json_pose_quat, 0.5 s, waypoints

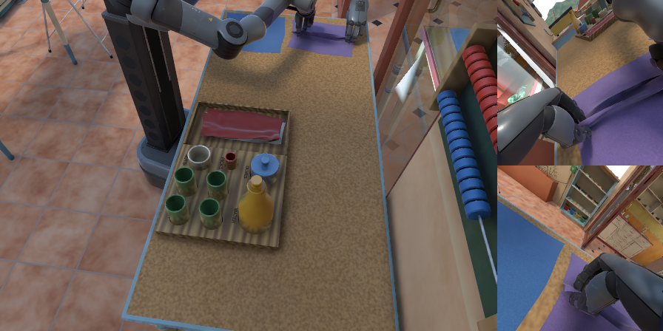R 445 285 16, 1 0 -100, -9 100 0, 10, tips 21 34 123, 25 60 124, 6 61 124, -13 40 67. L 632 325 17, 0 -2 -100, -32 95 -2, 7, tips 22 -35 124, 25 -59 125, 6 -58 125, -13 -40 67. Base. Camera 736 -952 836, -22 54 -81, 92 39 0
{"right": {"position": [0.445, 0.285, 0.016], "rotation": [0.004, -0.044, 0.999, 0.002], "gripper": 0.010, "thumb": [0.021, 0.034, 0.123], "index": [0.025, 0.060, 0.124], "middle": [0.006, 0.061, 0.124], "ring": [-0.013, 0.040, 0.067]}, "left": {"position": [0.632, 0.325, 0.017], "rotation": [0.000, -0.162, 0.987, -0.011], "gripper": 0.007, "thumb": [0.022, -0.035, 0.124], "index": [0.025, -0.059, 0.125], "middle": [0.006, -0.058, 0.125], "ring": [-0.013, -0.040, 0.067]}, "base": [0.000, 0.000, 0.000]}

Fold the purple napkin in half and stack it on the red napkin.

{"right": {"position": [0.446, 0.285, 0.016], "rotation": [0.003, -0.044, 0.999, -0.001], "gripper": 0.013, "thumb": [0.021, 0.032, 0.124], "index": [0.025, 0.061, 0.124]}, "left": {"position": [0.632, 0.324, 0.017], "rotation": [-0.001, -0.162, 0.987, -0.011], "gripper": 0.004, "thumb": [0.022, -0.036, 0.124], "index": [0.025, -0.058, 0.125], "middle": [0.006, -0.057, 0.125]}}
